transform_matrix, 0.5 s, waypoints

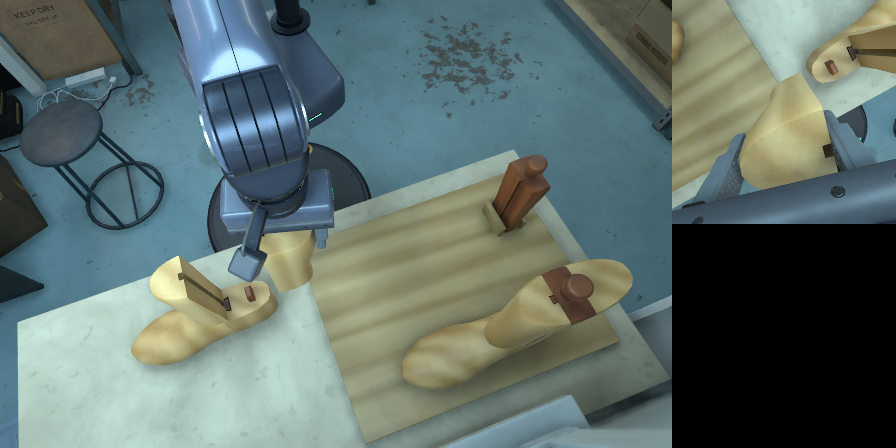R 499 -91 232, -2 -4 -100, -40 -91 4, 66. Base. Camera 726 -116 708, -41 16 -90, 48 87 -7
matrix: 0.915 -0.403 -0.019 0.499 -0.404 -0.914 -0.039 -0.091 -0.002 0.044 -0.999 0.232; gripper: 0.066
base: 0.000 0.000 0.000

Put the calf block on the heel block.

matrix: 0.985 -0.170 -0.009 0.479 -0.170 -0.984 -0.048 -0.147 -0.001 0.049 -0.999 0.237; gripper: 0.056
